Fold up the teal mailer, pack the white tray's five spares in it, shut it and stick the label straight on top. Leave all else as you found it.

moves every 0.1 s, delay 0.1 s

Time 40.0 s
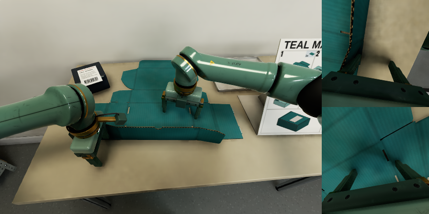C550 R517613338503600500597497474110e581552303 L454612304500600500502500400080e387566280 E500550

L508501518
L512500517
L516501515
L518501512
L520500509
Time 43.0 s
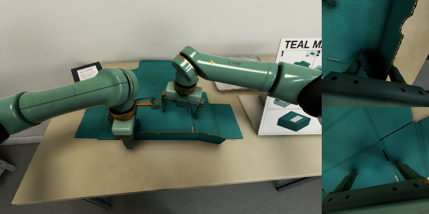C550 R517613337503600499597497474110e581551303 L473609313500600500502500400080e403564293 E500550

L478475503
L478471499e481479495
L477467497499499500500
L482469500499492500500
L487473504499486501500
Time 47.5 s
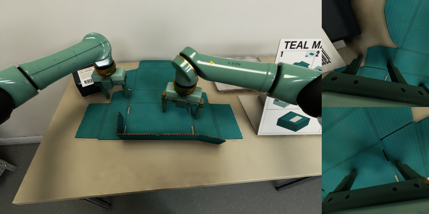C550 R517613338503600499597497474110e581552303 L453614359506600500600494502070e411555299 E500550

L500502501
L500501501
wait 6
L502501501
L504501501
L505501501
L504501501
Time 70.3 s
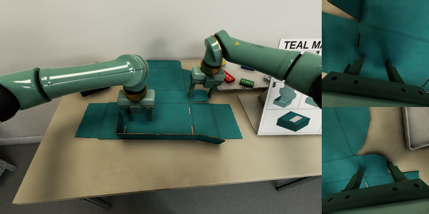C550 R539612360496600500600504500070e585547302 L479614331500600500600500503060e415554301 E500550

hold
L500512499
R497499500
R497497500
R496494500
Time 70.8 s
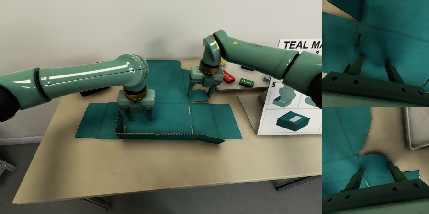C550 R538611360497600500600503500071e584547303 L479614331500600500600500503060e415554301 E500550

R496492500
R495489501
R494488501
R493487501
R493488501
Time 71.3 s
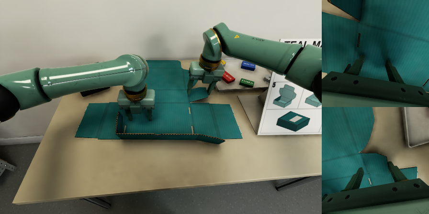C550 R537607360497600500600503500070e584544303 L479614331500600500600500503060e415554301 E500550

R493490501
R494493501
hold
hold
hold
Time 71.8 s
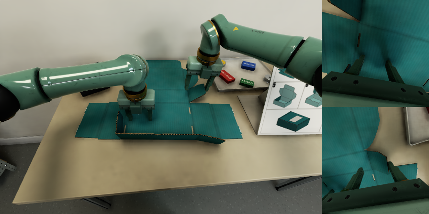C550 R534602360497600500600503500070e583542304 L479614331500600500600500503060e415554301 E500550

R490496500500503500500
R480492500500505500500
R476492500500504500500
R478494500
R480495501
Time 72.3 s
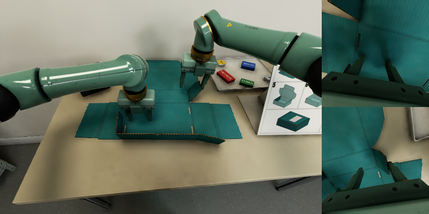C550 R526599359497600500600503495070e577540305 L479614331500600500600500503060e415554301 E500550

R483497501
R490499501
hold
hold
R496502502500502500460
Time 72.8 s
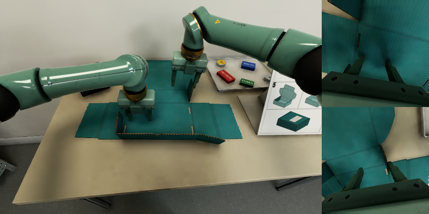C550 R520597359497600500600503495070e573539306 L479614331500600500600500503060e415554301 E500550

R492505503499505500500
R488508502
R485510501
R484512501
R486513502
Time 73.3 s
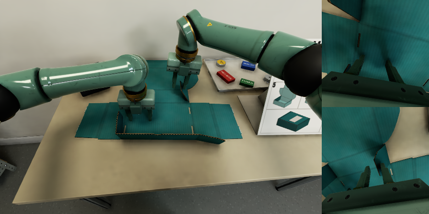C550 R515600360497600499599503490030e568541307 L479614331500600500600500503060e415554301 E500550

R488514502
R490514502
R493513501
R495511501
R497509501
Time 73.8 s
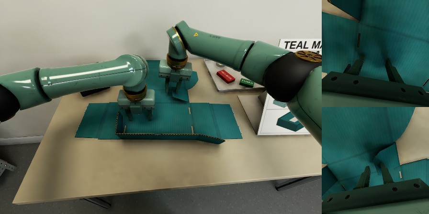C550 R509607360497600499599503490030e561545307 L479614331500600500600500503060e415554301 E500550

R498508501
R499505501
hold
hold
R503495501500501501500
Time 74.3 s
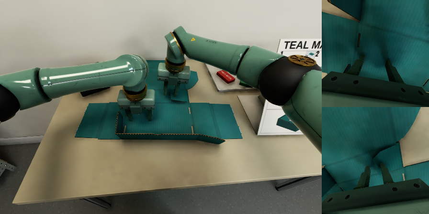C550 R508610360497600500599503490030e560546306 L479614331500600500600500503060e415554301 E500550

R506488500
R510483500
R513483500
R517483500
R521485500
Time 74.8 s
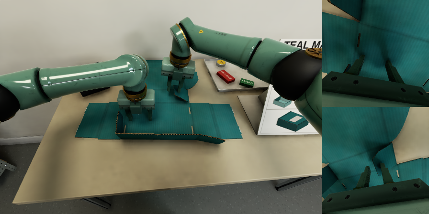C550 R512603360496600500599504489030e566542307 L479614331500600500600500503060e415554301 E500550

R523489501
R524493500
R522489499e520496496
R517483497
R510481491
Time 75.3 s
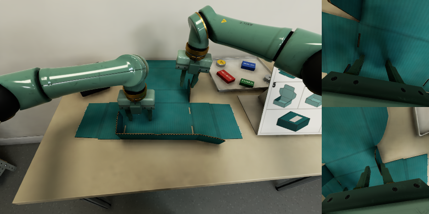C550 R526595359496600500599504489030e579538305 L479614331500600500600500503060e415554301 E500550

R504483486
R501490490
hold
hold
hold
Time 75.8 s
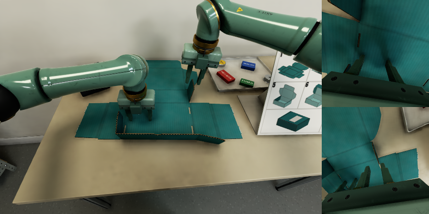C550 R527589355496600500599504489030e583535303 L479614331500600500600500503060e415554301 E500550

R503502490500507499540
R507502479499514498540
R509502474499517498529
R509501474499518498500
R510500474499518499500
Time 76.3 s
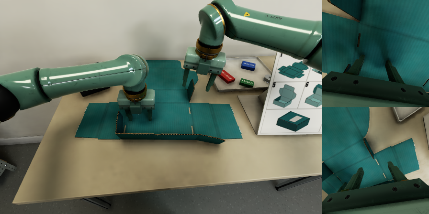C550 R530589347498600500596502473078e589535301 L479614331500600500600500503060e415554301 E500550

R511500474498517499500
R510501473498517499500
R509500473499518499500
R510500473499518499500e517508490
R510501473498517499500
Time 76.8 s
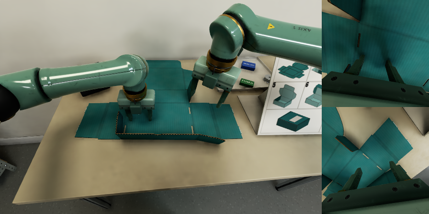C550 R535589332500600500582500442080e600537296 L479614331500600500600500503060e415554301 E500550

R510501473498517499500
R510500473499518499500
R509500473499517499500
R507500473498517499500
R505501473498517499500
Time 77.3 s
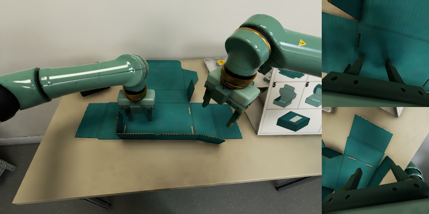C550 R541588315501600498556498417080e610540289 L479614331500600500600500503060e415554301 E500550

R503502474498517499500
R502501474497517499500
R501501473497518499500
R498501473497517500500
R496501473497517500500
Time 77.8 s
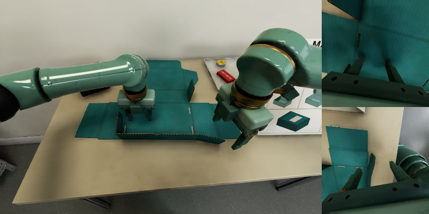C550 R543589302502600495528495404080e613543287 L479614331500600500600500503060e415554301 E500550

R495502473496517499500
R496504475496516499500
R497511484498510500500
R499519492
R500527498501500500500
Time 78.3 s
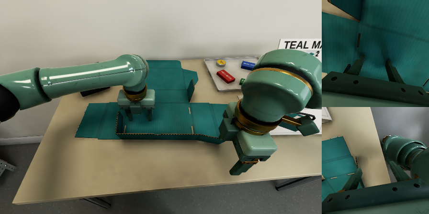C550 R541591288500600490500490400080e612548286 L479614331500600500600500503060e415554301 E500550

R500531502503500500500
R500532506504500500500
R499530511505500500500e499518495
R496524513
R495517513
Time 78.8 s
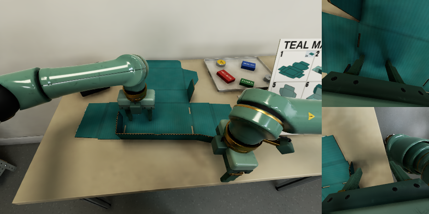C550 R541607290500600495500496400080e613556284 L479614331500600500600500503060e415554301 E500550

R499510515
R503505518
R504501518
R503500517
R501500517
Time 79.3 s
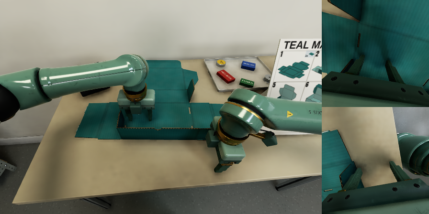C550 R541612298500600496500496400079e612558284 L479614331500600500600500503060e415554301 E500550

R498500518
R494500518
R492501518
R489501517
R486500516
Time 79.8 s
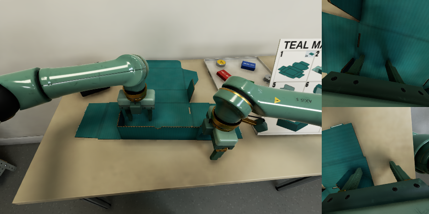C550 R539612307500600496500496400079e608558287 L479614331500600500600500503060e415554301 E500550

R482500513
R480500509
R480500506
R481500503
R482500500
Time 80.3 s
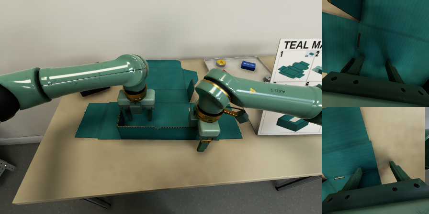C550 R529612313500600496500496400080e599558293 L479614331500600500600500503060e415554301 E500550

R482500498
R483501496
R485501494
R489500494
R492500494
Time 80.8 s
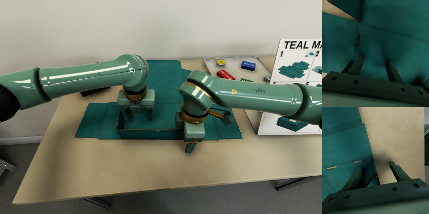C550 R520612311500600496500496400080e591559297 L479614331500600500600500503060e415554301 E500550

hold
hold
hold
R501501503500499500460
R502501506500499501460
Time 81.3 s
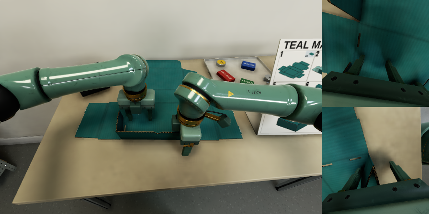C550 R518612309500600497500497400079e590559298 L479614331500600500600500503060e415554301 E500550

R503500508500500501460
R502500507500500500475
hold
hold
R500501501
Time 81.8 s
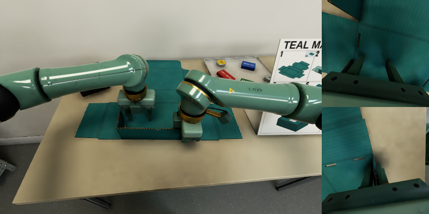C550 R519612312500600497501497400015e590559298 L479614331500600500600500503060e415554301 E500550

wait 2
R502499501499500500540
R504496501499500500540
R511490501500500500540
R518484502500500500532
R522479503e519489493
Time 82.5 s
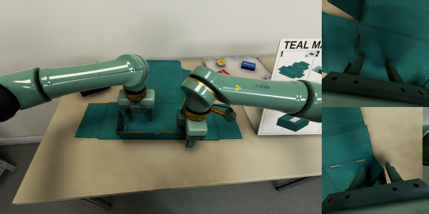C550 R523609312500600497501497400071e593557297 L479614331500600500600500503060e415554301 E500550

R522475503
R522471500
R521468498
R521466504
R519467512
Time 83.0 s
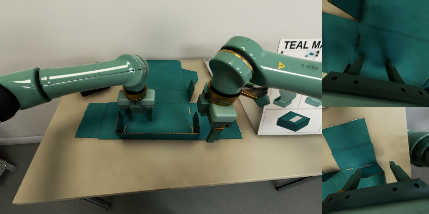C550 R534593312499600497501497400080e603548293 L479614331500600500600500503060e415554301 E500550

R511480510
R504494505
hold
hold
R498501508500500500515
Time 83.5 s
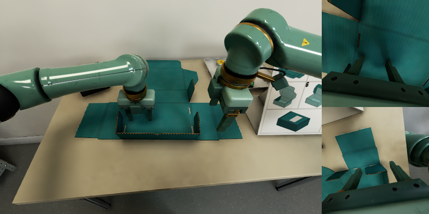C550 R539586315500600496501496400080e607542291 L479614331500600500600500503060e415554301 E500550

R496501516
R495501525
R495502531
R494502533
R493502534
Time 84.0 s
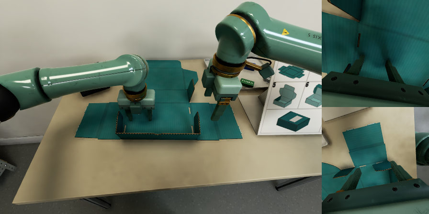C550 R537586326500600496501496400095e602541295 L479614331500600500600500503060e415554301 E500550

R492502535
R492502536
R492503536
R492504536e475502510
R493507535
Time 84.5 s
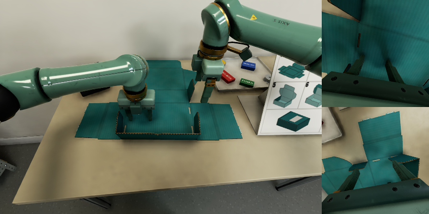C550 R532587345500600496501496400095e591539301 L479614331500600500600500503060e415554301 E500550

R494513533
R495519530
R495524525
R497528515
R499528505
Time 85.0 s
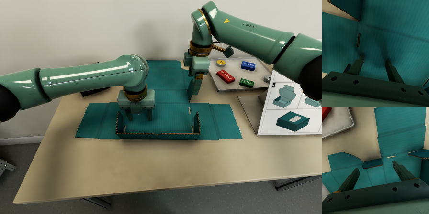C550 R529596360500600496501496400095e577542305 L479614331500600500600500503060e415554301 E500550

R500522501
R500516500
R500509500
hold
hold
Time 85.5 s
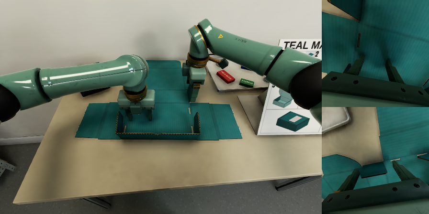C550 R529605360500600497501497400095e576548305 L479614331500600500600500503060e415554301 E500550

R500501497
R500502494
R500499494
R499496495499500500500
R499493494498500500500
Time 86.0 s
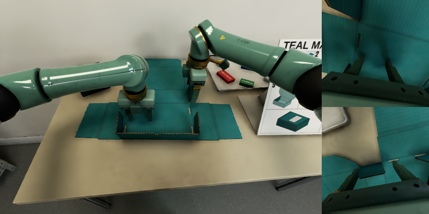C550 R529604358500600497501497400096e578548304 L479614331500600500600500503060e415554301 E500550

R500491493497500500500
R500489491
R499489488497500500500
R500489486496500500500
R500489485496500500500
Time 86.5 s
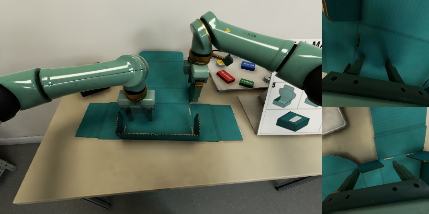C550 R529598354500600495501495400096e581545304 L479614331500600500600500502060e415554301 E500550

R499490483495500500500
R498492482495500500500
R499494481494500500500
R500496482494500500500e505502499
R500499488
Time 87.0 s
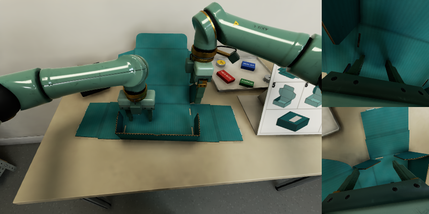C550 R529592346500600490501490400096e585541303 L479614331500600500600500501060e415554301 E500550

hold
hold
hold
R498505498498501500500
R498506497499502500500
R498506495499502500500
